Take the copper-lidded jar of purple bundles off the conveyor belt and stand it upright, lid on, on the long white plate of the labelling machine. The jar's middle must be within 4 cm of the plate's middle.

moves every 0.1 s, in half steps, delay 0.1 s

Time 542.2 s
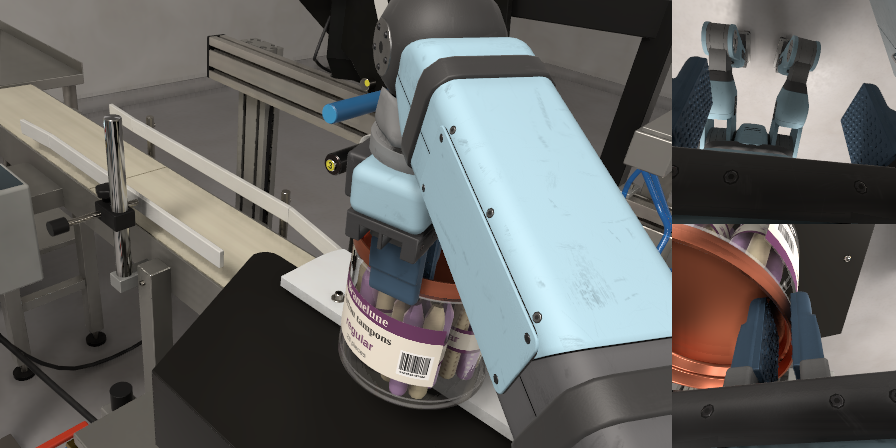C530 R519567348505600508445510417013e534557253 L360560387500600500600500503094e266535359

R541506509
R536506510
R531506510
R529506511
R527504509
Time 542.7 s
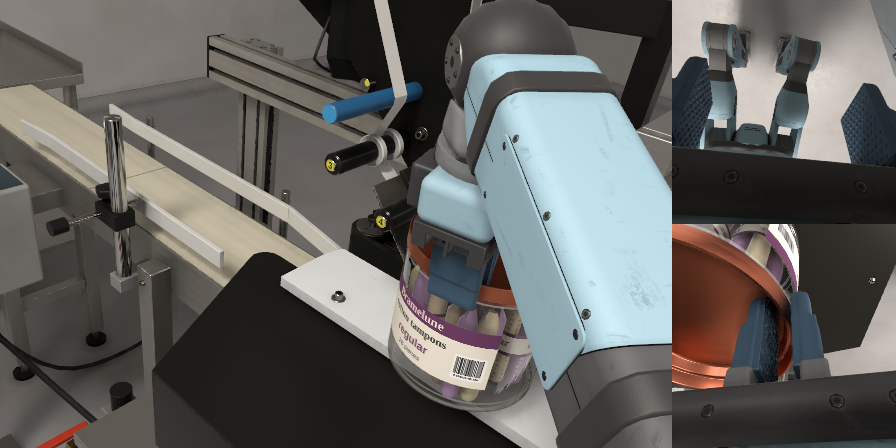C530 R530569351505600508445510417013e534556253 L360560387500600500600500503094e266535359

R523504509
R518502509
R514500508
hold
R502498501
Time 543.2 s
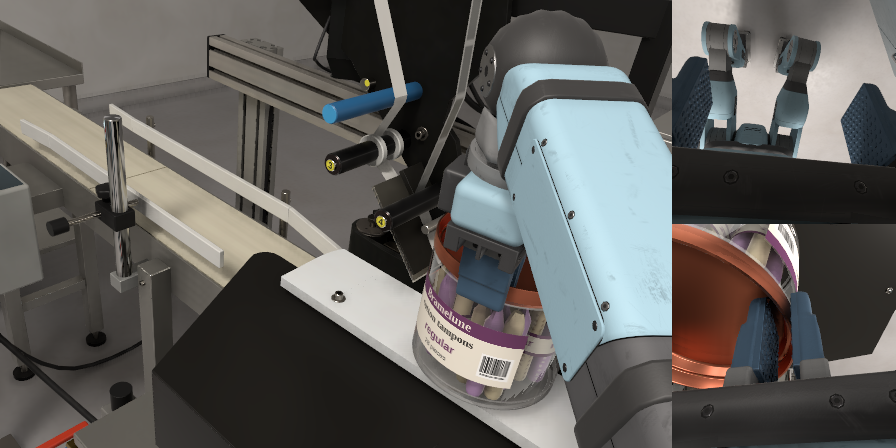C530 R537570354505600508445510417013e534557255 L360560387500600500600500503094e266535359

hold
hold
R500502500
R500506500
R500508500
R500510500
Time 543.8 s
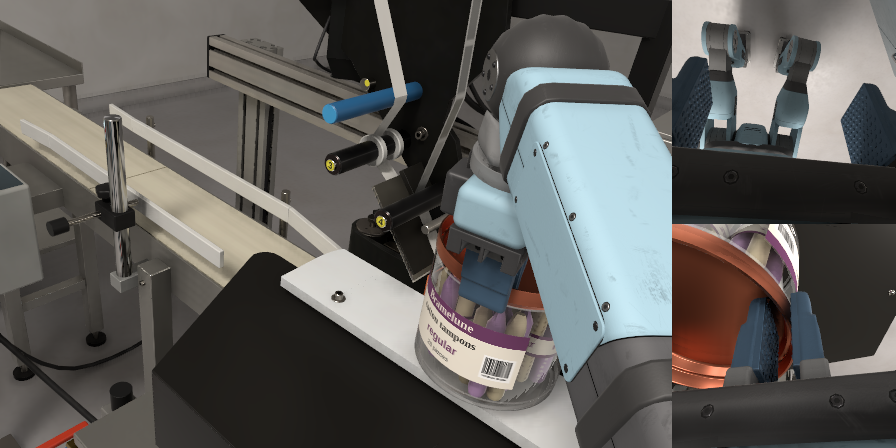C530 R537571354505600508445510417013e534556255 L360560387500600500600500503094e266535359

R502512501
R502510501
R502508501
R500506500
R502508501
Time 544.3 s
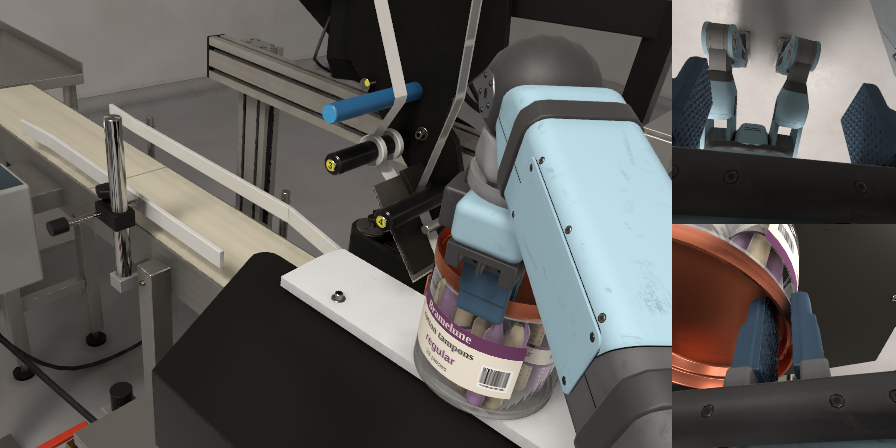C530 R537574354505599508445510417013e534556254 L360560387500600500600500503094e266535359

hold
hold
R502506501
R502506501499500502534
hold
hold
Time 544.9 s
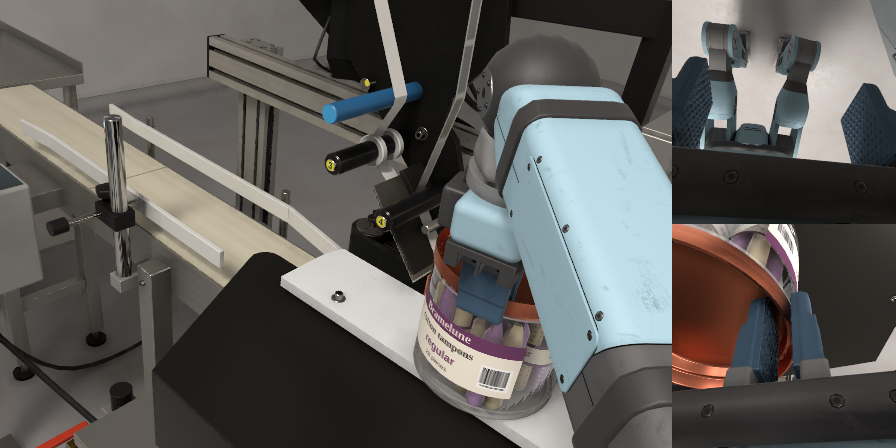C530 R537574354505600508445509417013e534556254 L360560387500600500600500503094e266536359

R503504499
hold
hold
R500498500500500500504
R500490500
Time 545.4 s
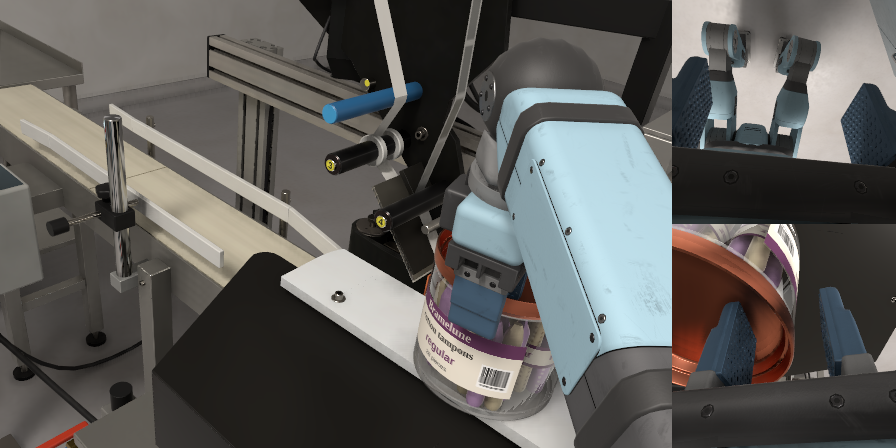C530 R537575354505600508445509417052e534556254 L360560387500600500600500503094e266535359

R500478500500500500507
R500470500
R498466499500500500509
R495462497
R493460496500500500510
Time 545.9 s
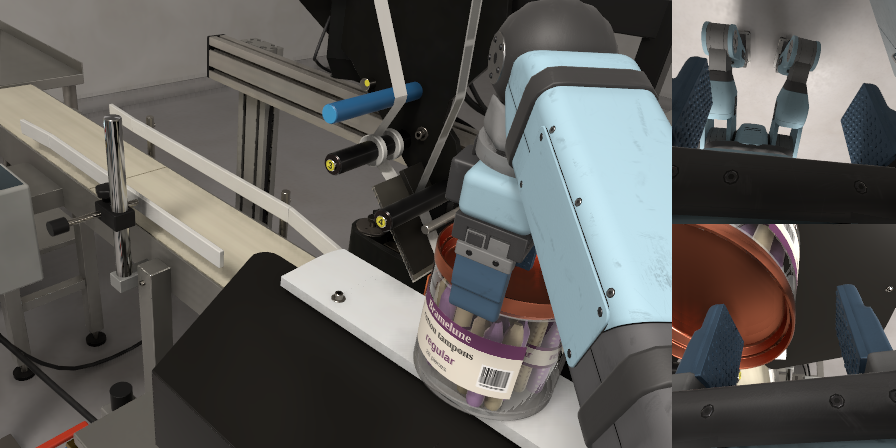C530 R537567354505600508445509417067e534556256 L360560387500600500600500503094e266535359

R491462492
R486462489500500500510
R479466485e502508504
R472470481500500500507
R464476475
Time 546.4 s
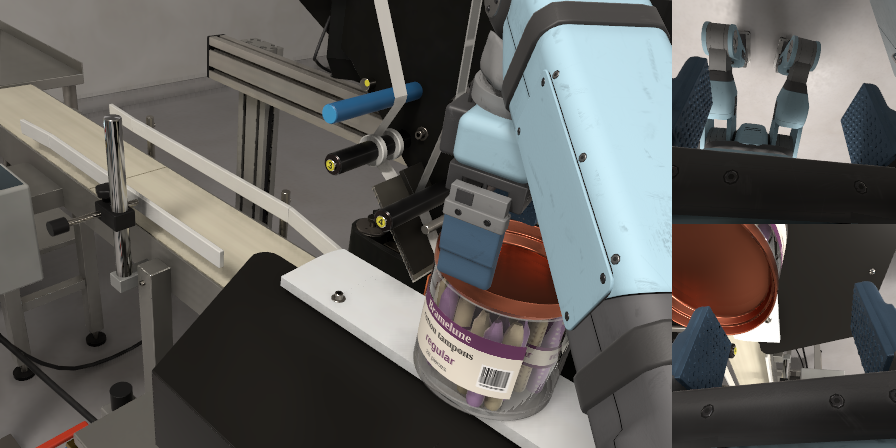C530 R533557351505600508445510417094e534557258 L360560387500600500600500503094e266535359

R457482471
R453486466e497492475
R454490465e496486472
R457494467e497488467
R467498473e495482474
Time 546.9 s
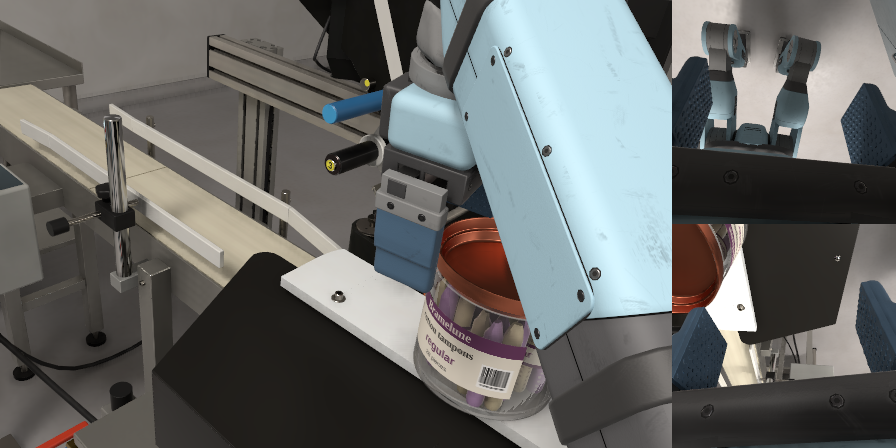C530 R521553342505600508445510417094e534556253 L360560387500600500600500503094e266536359

R481500486
hold
hold
hold
hold
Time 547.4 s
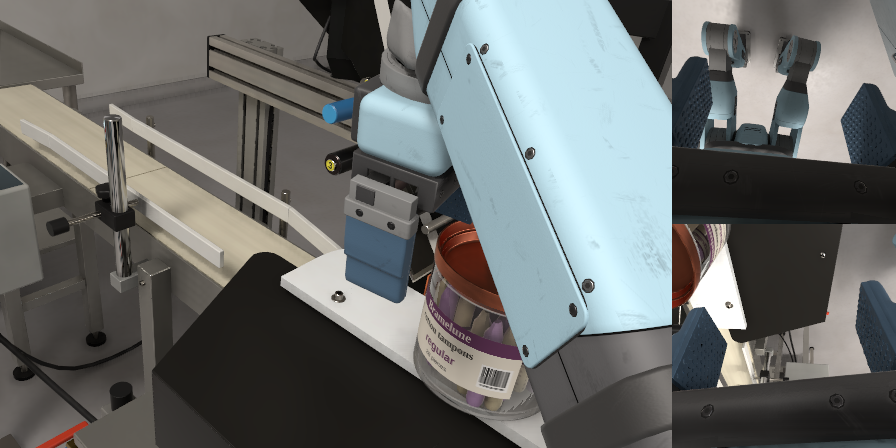C530 R517552339505600508445510417094e533554249 L360560387500600500600500503094e266535359

hold
R500500500
hold
hold
hold
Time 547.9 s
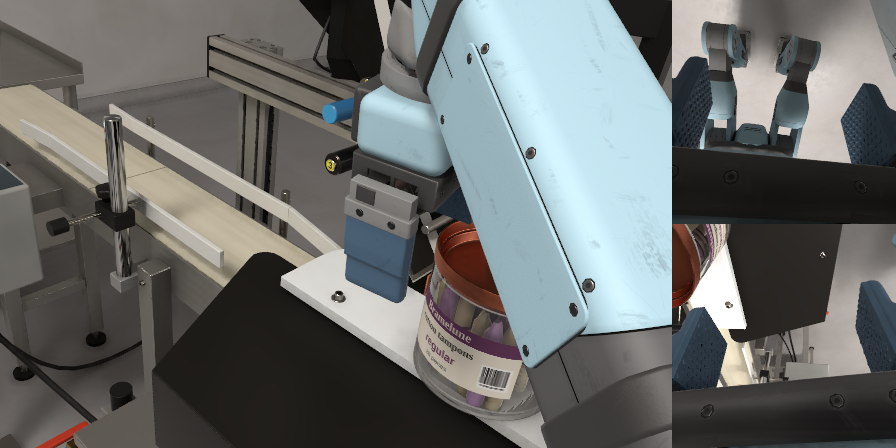C530 R517552339505600508445509417094e533554249 L360560387500600500600500503094e266535359

hold
hold
hold
hold
hold
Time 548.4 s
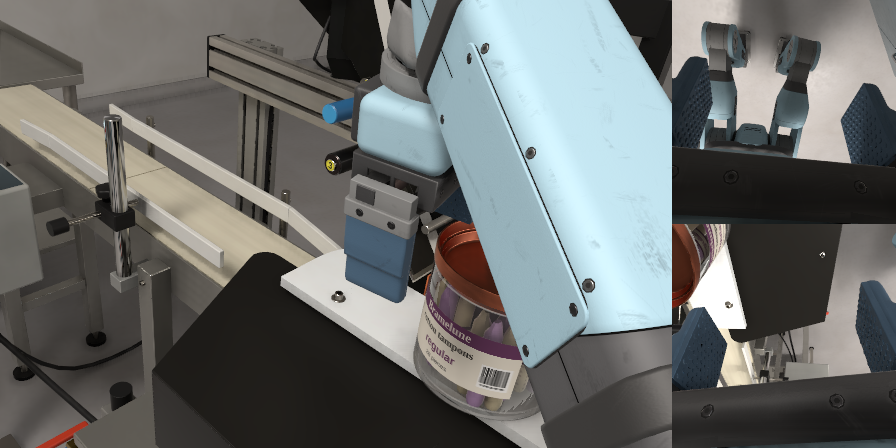C530 R517552339505600508445509417094e533554249 L360560387500600500600500503094e266535359

done
